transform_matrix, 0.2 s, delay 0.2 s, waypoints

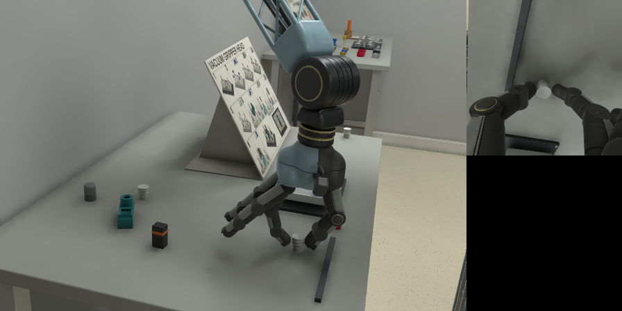R 264 334 31, 6 2 -100, 92 39 6, 23, tips 0 -24 176, 30 124 157, 0 22 178, -30 121 160. Base. Camera 49 1141 488, 37 -86 -35, -91 -41 5
matrix: -0.393 0.918 0.056 0.264 0.920 0.392 0.022 0.334 -0.002 0.060 -0.998 0.031; gripper: 0.023; thumb: 0.000 -0.024 0.176; index: 0.030 0.124 0.157; middle: 0.000 0.022 0.178; ring: -0.030 0.121 0.160
base: 0.000 0.000 0.000

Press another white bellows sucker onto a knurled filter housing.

matrix: -0.381 0.923 0.051 0.264 0.924 0.381 0.021 0.334 0.000 0.055 -0.998 0.031; gripper: 0.003; thumb: 0.000 -0.017 0.174; middle: 0.000 0.012 0.175; ring: -0.030 0.124 0.158
base: 0.001 0.000 0.000
